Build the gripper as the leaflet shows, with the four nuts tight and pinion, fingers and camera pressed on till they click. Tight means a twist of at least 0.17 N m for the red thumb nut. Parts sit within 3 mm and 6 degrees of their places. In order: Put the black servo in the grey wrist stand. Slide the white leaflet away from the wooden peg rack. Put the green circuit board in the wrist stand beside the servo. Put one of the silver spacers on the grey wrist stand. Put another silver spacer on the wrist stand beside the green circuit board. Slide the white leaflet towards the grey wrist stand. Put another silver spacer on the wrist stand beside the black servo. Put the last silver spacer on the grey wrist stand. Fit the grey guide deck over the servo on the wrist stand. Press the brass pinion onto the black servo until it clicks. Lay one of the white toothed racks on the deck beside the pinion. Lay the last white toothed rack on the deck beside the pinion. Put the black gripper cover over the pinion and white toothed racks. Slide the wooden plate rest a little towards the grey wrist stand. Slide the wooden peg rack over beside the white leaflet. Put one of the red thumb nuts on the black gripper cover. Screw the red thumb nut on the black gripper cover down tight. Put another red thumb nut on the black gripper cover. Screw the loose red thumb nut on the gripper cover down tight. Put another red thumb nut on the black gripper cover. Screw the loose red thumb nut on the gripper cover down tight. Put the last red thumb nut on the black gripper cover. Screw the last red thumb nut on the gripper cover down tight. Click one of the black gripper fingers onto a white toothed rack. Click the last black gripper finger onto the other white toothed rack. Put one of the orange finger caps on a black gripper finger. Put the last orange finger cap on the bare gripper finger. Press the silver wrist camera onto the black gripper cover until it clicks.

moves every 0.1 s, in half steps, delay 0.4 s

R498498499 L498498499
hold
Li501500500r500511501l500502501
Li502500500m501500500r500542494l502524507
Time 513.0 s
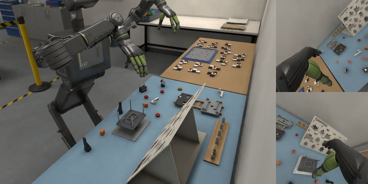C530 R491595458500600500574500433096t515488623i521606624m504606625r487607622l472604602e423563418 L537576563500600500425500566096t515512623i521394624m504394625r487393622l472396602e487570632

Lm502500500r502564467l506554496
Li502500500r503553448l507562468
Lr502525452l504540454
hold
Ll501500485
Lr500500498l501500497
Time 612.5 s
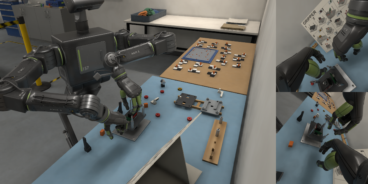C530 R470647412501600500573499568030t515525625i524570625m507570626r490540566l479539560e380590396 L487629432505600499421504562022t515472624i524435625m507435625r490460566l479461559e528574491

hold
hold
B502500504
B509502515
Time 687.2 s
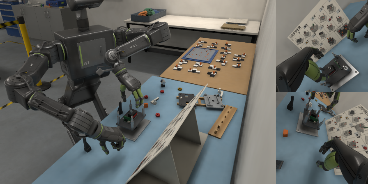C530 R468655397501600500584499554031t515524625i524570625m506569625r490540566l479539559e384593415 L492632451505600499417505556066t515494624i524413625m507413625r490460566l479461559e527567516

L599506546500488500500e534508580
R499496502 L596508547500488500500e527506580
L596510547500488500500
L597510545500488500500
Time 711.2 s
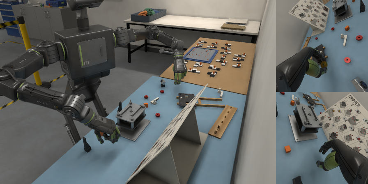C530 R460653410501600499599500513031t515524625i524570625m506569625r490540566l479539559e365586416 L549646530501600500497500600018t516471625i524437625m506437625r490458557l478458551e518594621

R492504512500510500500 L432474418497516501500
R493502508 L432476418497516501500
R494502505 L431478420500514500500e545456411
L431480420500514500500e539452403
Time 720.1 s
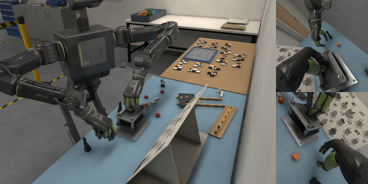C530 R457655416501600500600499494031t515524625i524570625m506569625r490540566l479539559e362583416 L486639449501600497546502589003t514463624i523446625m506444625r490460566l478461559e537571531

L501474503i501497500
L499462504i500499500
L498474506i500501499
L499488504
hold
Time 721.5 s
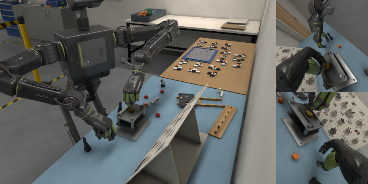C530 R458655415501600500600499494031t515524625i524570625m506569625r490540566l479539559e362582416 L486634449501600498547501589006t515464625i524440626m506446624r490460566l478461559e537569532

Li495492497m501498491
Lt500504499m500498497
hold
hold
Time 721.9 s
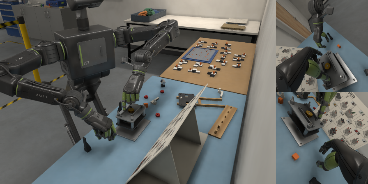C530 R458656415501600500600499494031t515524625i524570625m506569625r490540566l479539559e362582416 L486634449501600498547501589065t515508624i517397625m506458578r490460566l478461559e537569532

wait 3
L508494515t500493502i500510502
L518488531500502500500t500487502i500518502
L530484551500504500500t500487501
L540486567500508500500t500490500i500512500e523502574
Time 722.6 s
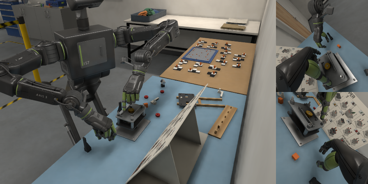C530 R458656415501600500600499494031t515524625i524570625m506569625r490540566l479539559e362582416 L486634449501600498547501589071t515512623i515395624m506456575r490460566l478461559e537569532

L546490580500510500500i500511500
L550494587502512501500i500511500
L553506590502512501500t500498498i500511500
L553518590502512501500t500492499i500512500
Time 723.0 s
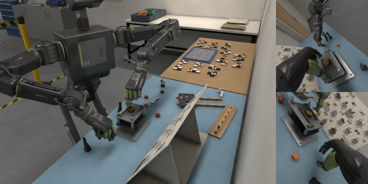C530 R458656415501600500600499494031t515524625i524570625m506569625r490540566l479539559e362582416 L491632457502600498548501587052t515501625i515412626m506456575r490460566l478461559e541569544

L550530587502512501500t500490500i500512500
L546542581502512501500t500489500i500506500e493532584
L542550572502512501500t500489500i500505500e489524570
L537550562502512501500t500489500e488526557
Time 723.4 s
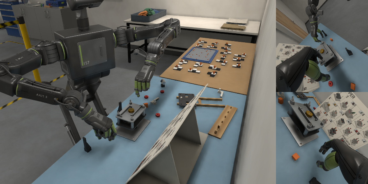C530 R458655415501600500600499494031t515524625i524570625m506569625r490540566l479539559e362582416 L502632476501600498556501583040t515495625i515424626m506456575r490460566l478461559e544576567

L530546551502510501500t500489500
L523540541503508499500t500497499i500506498m500500499r500500499
L516534528t501486496i502517494m500500497r500500497l500500498
L510524520500502500500t500497499i500503499m500500499r500500499l501500500
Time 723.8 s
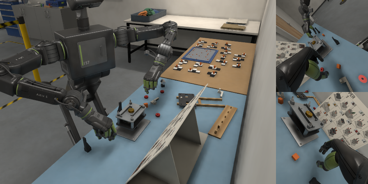C530 R458656416501600500600499494031t515524625i524570625m506569625r490540566l479539559e362583416 L512642493500600498563501578022t515482625i515433626m506456575r490460566l478461559e542582584

L506516514t500488498i501508498m500500499r500500499l501500499
L503512509t501483495i502511495m500500497r500500497l501499498
L502508507t500503502i499492502m500500501r500500501l500500501
L503504505t499508503
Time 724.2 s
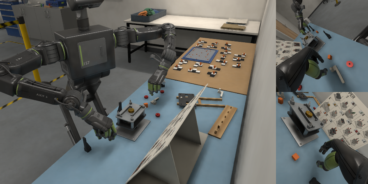C530 R458655415501600500600499494031t515524625i524570625m506569625r490540566l479539559e362583416 L516651501501600500567500575005t516471623i516444623m506456573r490460565l478461558e540586590

Lm500500502r500500502l500500502
Lm500500501r500500501l500500501
hold
hold
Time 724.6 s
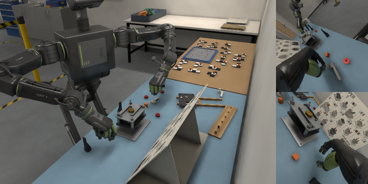C530 R458655415501600500600499494031t515524625i524570625m506569625r490540566l479539559e362583416 L517654503500600499567500574000t516464622i517445623m506456572r490460564l479461558e539586591

hold
L497498501
hold
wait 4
L498498499
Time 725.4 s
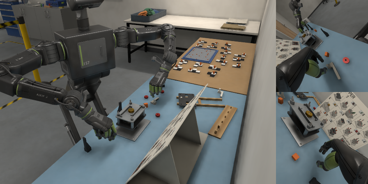C530 R458655415501600500600499494031t515524625i524570625m506569625r490540566l479539559e362583416 L518654503500600499567500574011t515472625i515436625m506456574r490460566l479461560e539586591

hold
L497498501
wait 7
R498498499
hold
hold
hold
R497498501 L498516499
L496532499
L496540499
L496536499
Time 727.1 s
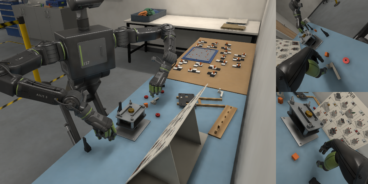C530 R458655415501600500600499494031t515524625i524570625m506569625r490540566l479539559e362583416 L517654503500600499567500574011t515472625i515436625m506456574r490460566l479461560e539586591

L498520499
hold
L497498501
Lt500494500i500504500
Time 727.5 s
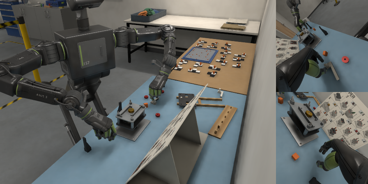C530 R458655415501600500600499494031t515524625i524570625m506569625r490540566l479539559e362583416 L517661503500600500567500574011t515472625i515436625m506456574r490460566l479461560e540588588

hold
Lt500494500i500505500
Lt500494500i500505500
Lt500495500i500505500
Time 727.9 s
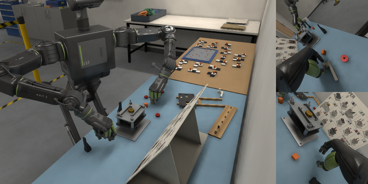C530 R458655415501600500600499494031t515524625i524570625m506569625r490540566l479539559e362583416 L517663502500600499567500574010t515472625i515436625m506456574r490460566l479461560e540589588

Lt500495500i500505500
Lt500497499i500502499
Lt501492497i501507497m500500499r500500499l500500499
Lt501488495i502512495m500500497r500500497l500500497
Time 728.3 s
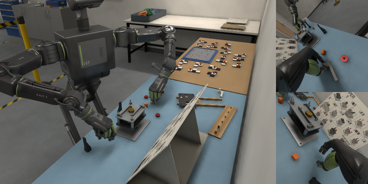C530 R458655415501600500600499494031t515524625i524570625m506569625r490540566l479539559e362583416 L517663502500600499567500574000t515464625i516441626m506456574r490460566l479461560e540589588

Lt502486495i503513495l501500497
Li502513495m500500497r500500497
Lm500500497r500500497l501499498
Lm500500497l501500498
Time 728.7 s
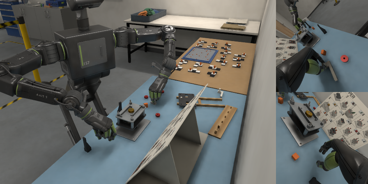C530 R458655415501600500600499494031t515524625i524570625m506569625r490540566l479539559e362583416 L517663502500600499567500574000t515462625i516443625m506456574r490460565l479461559e540589588

Lm500500497r500500497l500500498
Lm500500497r500500497l500500498
L499494502
L500480500m500500497r500499497l500499498
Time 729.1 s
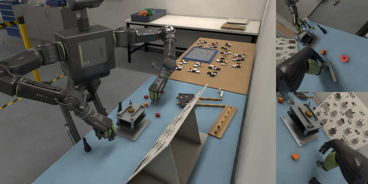C530 R458655415501600500600499494031t515524625i524570625m506569625r490540566l479539559e362583416 L517663502500600499567500574000t515462624i516443625m506456570r490460562l479460556e540589588

L497462497
L490440486500498500500e501480496
L481424473502496501500m500499497r499499499l500499499e505474485
L471422453503492499500e511472464
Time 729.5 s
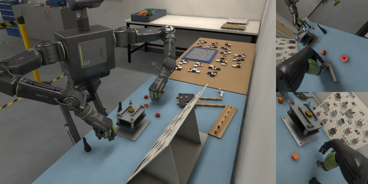C530 R458655415501600500600499494031t515524625i524570625m506569625r490540566l479539559e362583416 L517661502500600499567500574000t515462624i516443625m506456566r491460558l479460553e540588589

L461428437501490498500e514468442
L452434426500490500500r500498499l500499499
L448444419500490500500
L447458414500490500500
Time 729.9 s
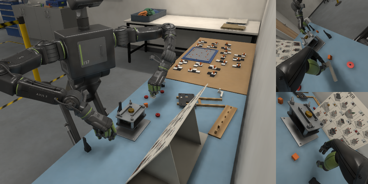C530 R458656415500600500600500494031t515524625i524570625m506569625r490540566l479539559e362583416 L514647496500600500564500577000t515462624i516443625m506455563r490459557l478459552e541583585

L446462412498490499500
L444466411498490499500e489462396
L444470411497490501500e480462397
L444478411497490501500e473468399
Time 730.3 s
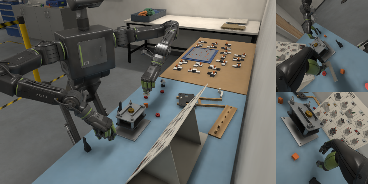C530 R458655415501600500600499494031t515524625i524570625m506569625r490540566l479539559e362583416 L503635478501600501558499581000t515462624i516443625m506455563r490457556l478458551e544576566

L445484414498490499500
L451492422498490499500
L458502434500492500500
L471514453
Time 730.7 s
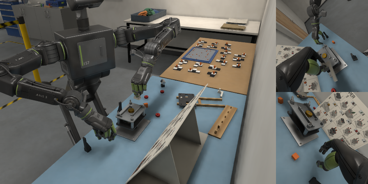C530 R457656415501600500600499494031t515524625i524570625m506569625r490540566l479539559e362583416 L491629458500600500552500585000t515462624i516443625m506455563r490457556l478458551e540568543

L480524469498498499500
L492524485
L497520497497498501500e495502490
L499512502e499502497
